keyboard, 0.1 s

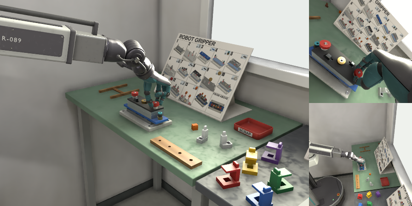R 4 436 1077, 0 100 0, 74 0 67, 21, tips 15 28 123, 25 64 123, 7 65 124, -8 31 78, -18 32 70. Base. Camera 529, 0 38 93, 100 0 0

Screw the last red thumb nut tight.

> e1 x17 thumb 2 13 -7 index -2 -6 -2 middle 0 -6 -3 ring 0 0 -2 little 0 -1 -2
